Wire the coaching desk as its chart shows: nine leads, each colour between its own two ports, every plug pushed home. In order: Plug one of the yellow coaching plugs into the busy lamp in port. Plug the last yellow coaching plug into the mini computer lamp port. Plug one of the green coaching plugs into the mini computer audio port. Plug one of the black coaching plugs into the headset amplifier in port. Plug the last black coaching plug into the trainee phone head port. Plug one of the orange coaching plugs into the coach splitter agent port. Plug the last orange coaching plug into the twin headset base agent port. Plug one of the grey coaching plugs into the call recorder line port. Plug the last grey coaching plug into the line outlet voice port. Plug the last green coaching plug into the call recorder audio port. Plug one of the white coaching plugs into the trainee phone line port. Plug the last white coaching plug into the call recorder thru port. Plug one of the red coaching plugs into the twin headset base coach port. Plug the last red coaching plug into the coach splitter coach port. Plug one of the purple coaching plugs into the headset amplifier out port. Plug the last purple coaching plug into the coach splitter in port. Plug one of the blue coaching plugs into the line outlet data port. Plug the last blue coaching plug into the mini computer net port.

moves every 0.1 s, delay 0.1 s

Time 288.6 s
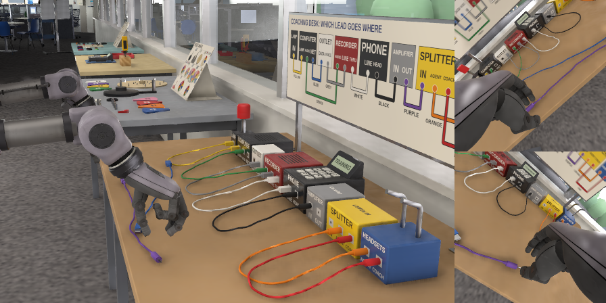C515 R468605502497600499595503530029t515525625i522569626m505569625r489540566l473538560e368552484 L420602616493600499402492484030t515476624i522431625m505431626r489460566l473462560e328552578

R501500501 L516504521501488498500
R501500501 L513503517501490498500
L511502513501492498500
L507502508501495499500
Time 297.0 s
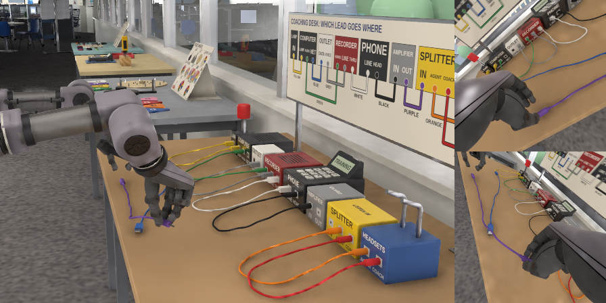C515 R470602508492600505558500582006t515536624i521558625m505558625r488543555l472540551e382550474 L428611624497600499405496469019t515470624i522436625m505436625r489460566l473463559e334553583

L501515498r500500501
L500514499
L500511499
L500507500
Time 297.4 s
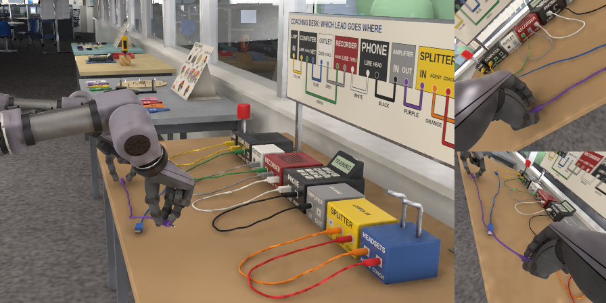C515 R470602508492600505558500582006t515536624i521558625m505558625r488543555l472540551e382550474 L428618622497600499405496469019t515470625i522436625m505436625r489460566l473463559e335553582

L500503500
L499502500
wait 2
L499501500
Lt500497500i500501500m500502500
Lt500494500i500504500m500505500
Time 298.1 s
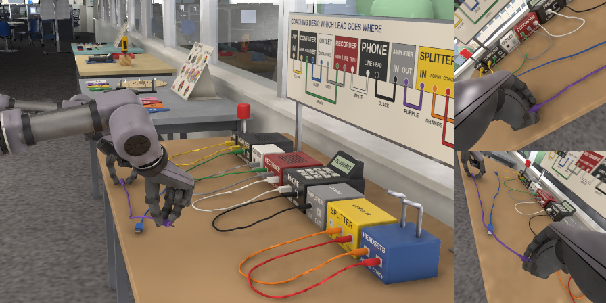C515 R470602508492600505558500582006t515536624i521558625m505558625r488543555l472540551e382550474 L429619622497600499405497469018t515470625i522437625m505436625r489460566l473463559e336553583

hold
Lt500495500i500505500m500505500
Li500505500m500505500
Lt500500499i500505500m500500499
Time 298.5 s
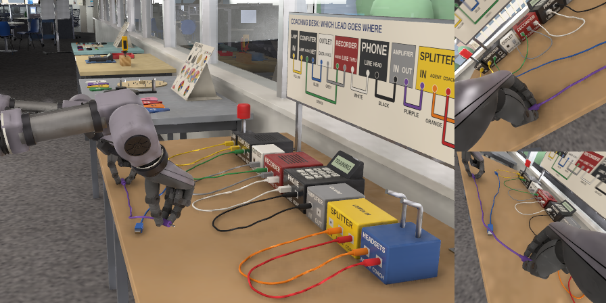C515 R470602508492600505558500582006t515536624i521558625m505558625r488543555l472540551e382550474 L429619623497600499405497469010t515466625i522440626m505441626r489460566l473463559e336553583

L498501499t501493498i500502499m500502499r500500499
Lt502483494i500505497m500506497r500500497l500499498
Lt503476491i499509496m500510496l500500497
Lt502477491i499511496m500511495r500500497
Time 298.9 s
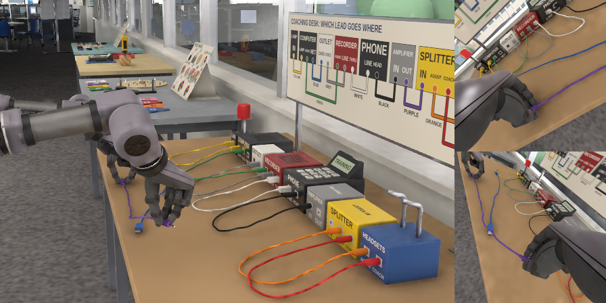C515 R470602508492600505558500582006t515536624i521558625m505558625r488543555l472540551e382550474 L428619622497600499405497469008t515464624i522441625m505441625r489460565l473462558e335553582

Li499512496r500500497l500500498
Lr500500497l500500498
Lr500500497l500500498
Lr500500497l500500498
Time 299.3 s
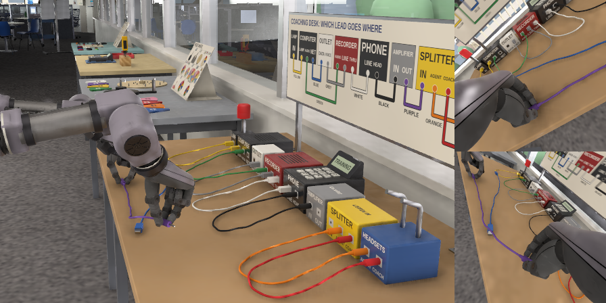C515 R470602508492600505558500582006t515536624i521558625m505558625r488543555l472540551e382550474 L428619622497600499405497469007t515463624i521441625m505442625r489460561l473462555e335553582

hold
L500500500r500499497l500499498
L500496500
R499499501 L500490499
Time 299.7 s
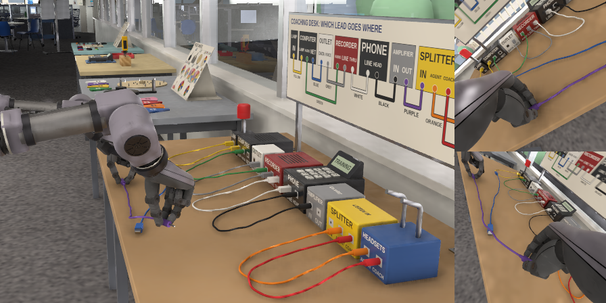C515 R470602508492600505558500582006t515536624i521558625m505558625r488543555l472540551e382550474 L428619622497600499405496469007t514463624i521441625m505442625r488459558l473462553e335553582

R499496503 L501479498r500499499l500499498
R499493505500498501500 L502471497500502500500
R501490507501493501500 L503472495499508500500
R504488507502487501500 L505476493498514500500
